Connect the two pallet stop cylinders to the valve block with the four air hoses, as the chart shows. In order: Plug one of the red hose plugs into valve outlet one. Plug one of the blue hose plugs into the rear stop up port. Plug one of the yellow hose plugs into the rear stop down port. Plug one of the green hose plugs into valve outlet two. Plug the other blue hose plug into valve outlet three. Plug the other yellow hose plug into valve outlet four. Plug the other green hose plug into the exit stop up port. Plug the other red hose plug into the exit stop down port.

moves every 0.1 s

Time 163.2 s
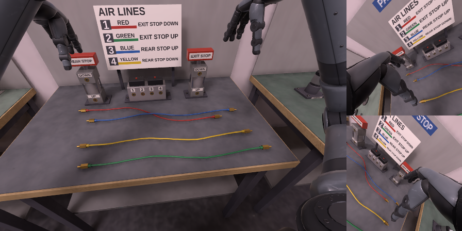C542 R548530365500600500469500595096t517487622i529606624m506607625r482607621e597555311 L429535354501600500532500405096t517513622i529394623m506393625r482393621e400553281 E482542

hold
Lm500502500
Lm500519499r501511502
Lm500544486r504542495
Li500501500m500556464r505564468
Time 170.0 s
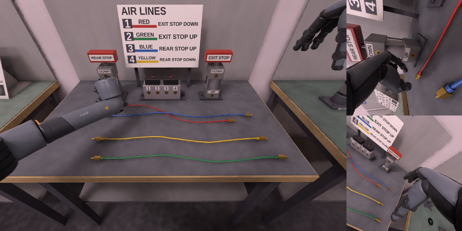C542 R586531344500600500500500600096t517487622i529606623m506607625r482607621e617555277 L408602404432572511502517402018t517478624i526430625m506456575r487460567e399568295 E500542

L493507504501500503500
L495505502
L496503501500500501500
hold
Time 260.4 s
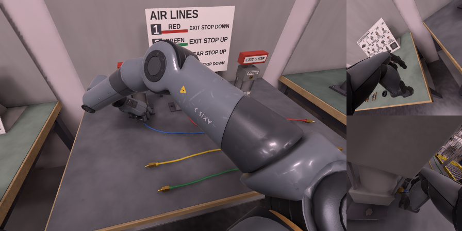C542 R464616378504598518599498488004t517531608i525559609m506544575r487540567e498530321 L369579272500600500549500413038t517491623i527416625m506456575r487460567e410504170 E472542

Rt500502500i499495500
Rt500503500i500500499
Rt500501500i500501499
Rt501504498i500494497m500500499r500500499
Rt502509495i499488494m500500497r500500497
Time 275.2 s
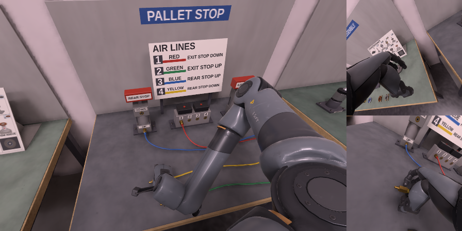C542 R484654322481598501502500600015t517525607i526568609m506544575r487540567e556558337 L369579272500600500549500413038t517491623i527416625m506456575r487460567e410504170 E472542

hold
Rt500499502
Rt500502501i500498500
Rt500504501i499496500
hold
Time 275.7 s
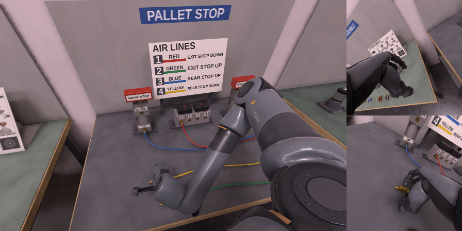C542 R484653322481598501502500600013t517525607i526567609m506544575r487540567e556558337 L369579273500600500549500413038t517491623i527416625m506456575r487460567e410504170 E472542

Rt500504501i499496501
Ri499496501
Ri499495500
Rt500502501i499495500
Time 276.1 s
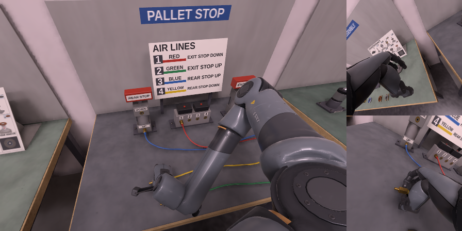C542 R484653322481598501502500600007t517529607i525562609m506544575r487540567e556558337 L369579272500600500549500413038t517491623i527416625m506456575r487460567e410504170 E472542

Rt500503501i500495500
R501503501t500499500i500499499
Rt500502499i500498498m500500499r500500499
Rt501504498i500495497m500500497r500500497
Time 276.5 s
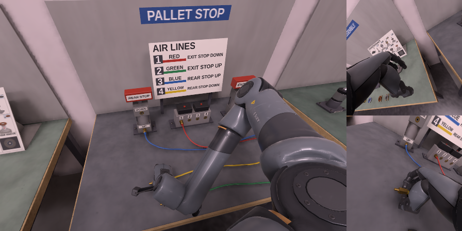C542 R484653322481598501502499600007t518528607i525559609m506544575r487540567e556558337 L369579272500600500549500413038t517491623i527416625m506456575r487460567e410504170 E472542

Rt501506498i500494497
Rt500506499i499494497m500500497r500500497
Rt500507499i499492497m500500497r500500497
Rt501512497i499488494m500500497r500500497
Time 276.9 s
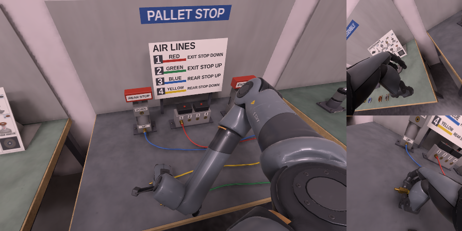C542 R484653322481598501502499600004t518530606i525559608m506544571r487540563e556558337 L369579272500600500549500413038t517491623i527416625m506456575r487460567e410504170 E472542

Rt502513495i499487492m500500497r500500497
Rt502515495i499486492m500500497r500500497
Rm500500497
Rm500500497r500501497
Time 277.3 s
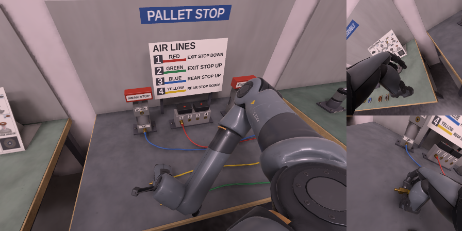C542 R484653322481598501502499600003t517531606i525557608m506544567r487540559e556558337 L369579272500600500549500413038t517491623i527416625m506456575r487460567e410504170 E472542

Ri499487493m500500497
hold
hold
Rt503514494i499488494m500501499r500501499
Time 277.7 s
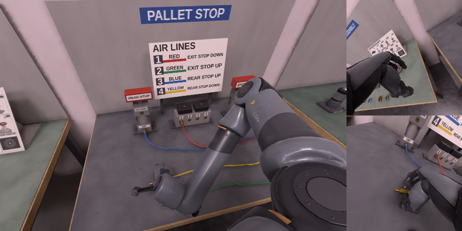C542 R484653322481598501502499600003t516531607i525557607m506544564r487541557e556558337 L369579272500600500549500413038t517491623i527416625m506456575r487460567e410504170 E472542

R501502501e504506498
R501501501
R501499501e507506498
R501497501
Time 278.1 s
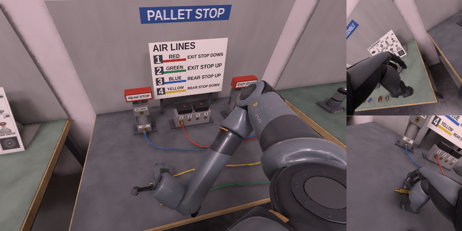C542 R484653322481598501502500600003t515531607i525556608m506545564r486542556e558560336 L369579272501600500549500413038t517491623i527416625m506456575r487460567e410504170 E472542

R501494501t504513494i499490495r500501500e509503497
R500492501t504509496i500494498m500500499
R500493500t504507497i500496499e507502498
R499495500
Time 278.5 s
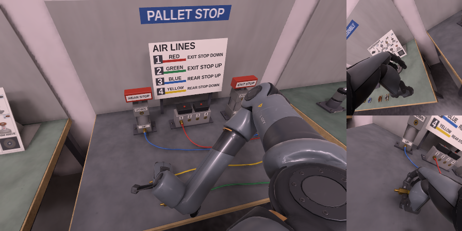C542 R484650323481598501502499600004t516531607i525557608m506545563r486543556e561561335 L369579272501600500549500413038t517491623i527416625m506456575r487460567e410504170 E472542

R499497501
R498496502501501499500t502507497
R497495503
R496493505500501498500
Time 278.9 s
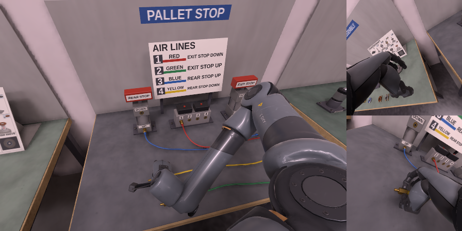C542 R483648324483598502503499600004t517531607i525557609m506545563r486543556e561560335 L369579272500600500549500413038t517491623i527416625m506456575r487460567e410504170 E472542

R497492508500502498500
R496491509501503498500
R495490511501503497500
R495488513500503497500
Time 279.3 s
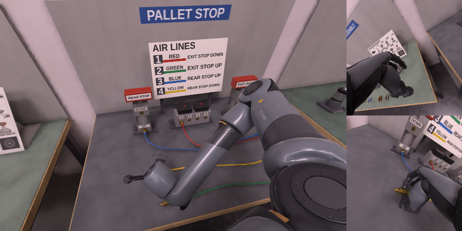C542 R481644328486599503507498600004t517531607i525557609m506545563r486543556e559558336 L369579272500600500549500413038t517491623i527416625m506456575r487460567e410504170 E472542

R495486515499505498500
R495485516498506498500
R494483518498506499500
R493482522497507499500e498486501
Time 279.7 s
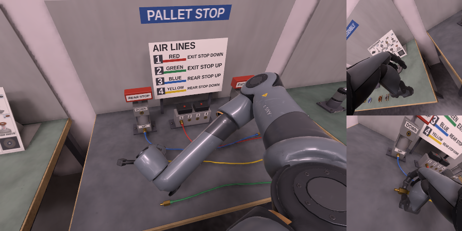C542 R479637336489599501516501599004t517531607i525557609m506545563r486543556e559554336 L369579272500600500549500413038t517491623i527416625m506456575r487460567e410504170 E472542

R492482525496508499500 Le499500500
R491481526496508500500t502508496i500494497m500500501e496486502
R493481526496509500500t502507497i500495498
R493482525497510500500t502508496i500494497
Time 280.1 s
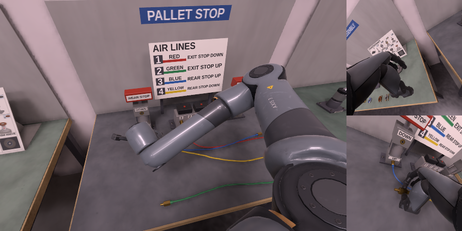C542 R475629347489599496529507595004t517531607i525557609m506545563r486543556e557548337 L369579272500600500549500413038t517491623i527416625m506456575r487460567e410504170 E472542

R494487521497511499500t502507497i500495498
R494489519498512500500
R494490517499513500500
R495491516499513500500e489496502
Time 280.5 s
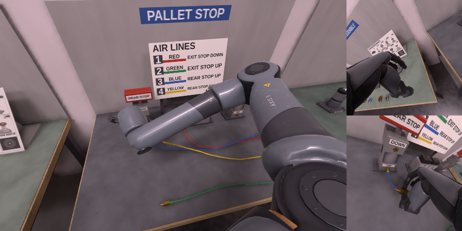C542 R473625355488599495547510588004t517531607i525557609m506545564r486543556e553547337 L369579272500600500549500413038t517491623i527416625m506456575r487460567e410504170 E472542

R496492515499513500500
R496493515499514500500
R496493514499514500500
R496494513499513500500
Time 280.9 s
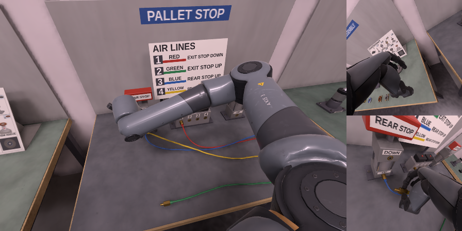C542 R471622361487599496564511576004t517531607i525557609m506545564r486543556e548547338 L369579272500600500549500413038t517491623i527416625m506456575r487460567e410504170 E472542

R496495512500513500500e488494501
R496496511500513501500 Le500502500
R497496511499514500500t502508497i499494497e487498500
R497497509499514500500t502507497i500495498
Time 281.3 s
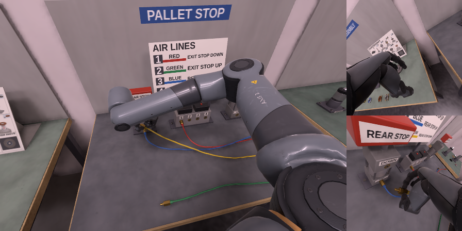C542 R469619366486599498578513561003t517531607i525557609m506545564r486543556e542545338 L369579272500600500549500413038t517491623i527416625m506456575r487460567e410504170 E472542

R496497508500513500500t502508497i499494497
R497499508500513500500t502507497i500495498
R497500507500513500500
R498499507500514499500
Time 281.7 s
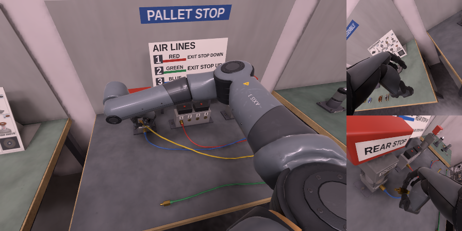C542 R467619369486599500589513544003t517531607i525557609m506545564r486543556e537547338 L369579272500600500549500413038t517491623i527416625m506456575r487460567e410504170 E472542

R498498507501514499500
R497498506501513499500
R497499506500513499500
R498499505500512499500
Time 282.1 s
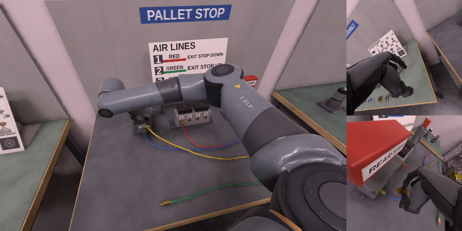C542 R466618372488599504596511524003t517531607i525557609m506545564r486543556e531548337 L369579272500600500549500413038t517491623i527416625m506456575r487460567e410504170 E472542

R498500504501512499500
R498499504501511500500
R497499503501510500500
R495498502501508500500e492520497
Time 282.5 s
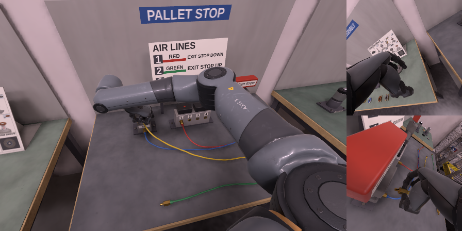C542 R464618374489599507599510509003t517531607i525558609m506545564r486543556e526550336 L369579272500600500549500413038t517491623i527416625m506456575r487460567e410504170 E472542

R498499502500507500500e496538496
R503502503499507499500i499494497
R502502503500505499500t502509496i499492496
R500499502t502508497i499493497
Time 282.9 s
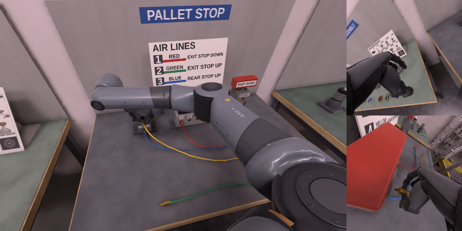C542 R464618375490599507600510500003t516531607i525557609m506545564r486543556e525560335 L369579272500600500549500413038t517491623i527416625m506456575r487460567e410504170 E472542

R499499501500501500500t502506497i499495497
R499500502500502500500
R499501502500502500500
R501500501499501500500
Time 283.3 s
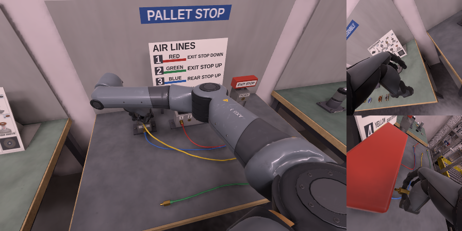C542 R464618376491599507600510498003t516531607i525557609m506545564r486543556e523560335 L369579272500600500549500413038t517491623i527416625m506456575r487460567e410504170 E472542

R502499499
hold
R501500499
hold
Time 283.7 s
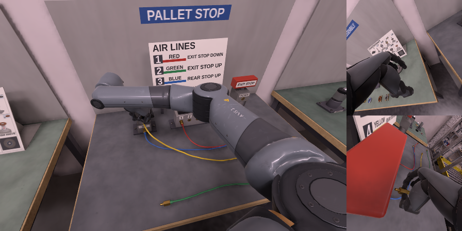C542 R465618375491599507600510498003t517531607i525557609m506545564r486543556e524560335 L369579272500600500549500413038t517491623i527416625m506456575r487460567e410504170 E472542

hold
hold
hold
hold
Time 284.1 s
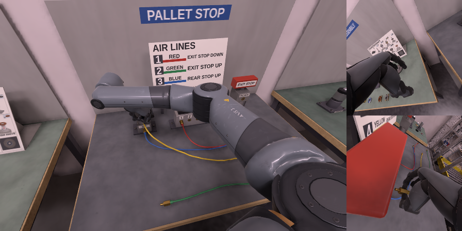C542 R465618375491599507600510498003t517531607i525557609m506545564r486543556e524560335 L369579272500600500549500413038t517491623i527416625m506456575r487460567e410504170 E472542

hold
hold
hold
hold
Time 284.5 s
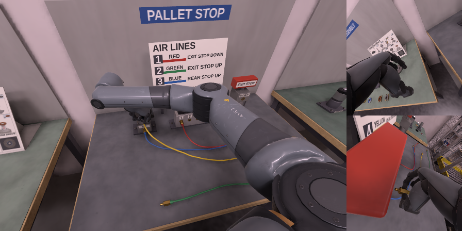C542 R465618375491599507600510498003t517531606i525557609m506545564r486543556e524560335 L369579272500600500549500413038t517491623i527416625m506456575r487460567e410504170 E472542

hold
hold
hold
hold
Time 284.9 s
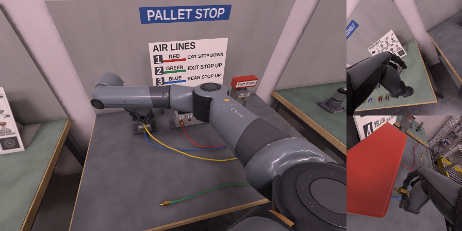C542 R465618375491599507600510498003t517531606i525557609m506545564r486543556e524560335 L369579272500600500549500413038t517491623i527416625m506456575r487460567e410504170 E472542

hold
hold
hold
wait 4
R499500501500501501500
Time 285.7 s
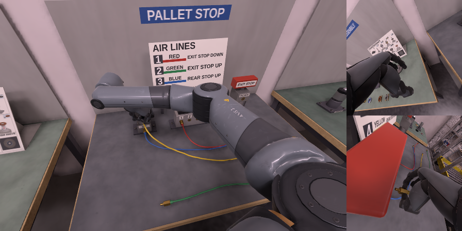C542 R465618375491599507600510498003t517531606i525557609m506545564r486543556e524560335 L369579272500600500549500413038t517491623i527416625m506456575r487460567e410504170 E472542

R499500502
R499500501499501502500e500504499
hold
R501500500499500502500
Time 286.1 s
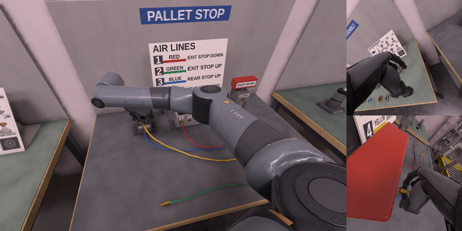C542 R464619376488599506599512496003t517531606i525557609m506545564r486543556e524561334 L369580272500600500549500413038t517491623i527416625m506456575r487460567e410504170 E472542

R501500500498500503500
R500500501498501503500e504494502
R500500501498501503500
R500499501498500503500e503493502
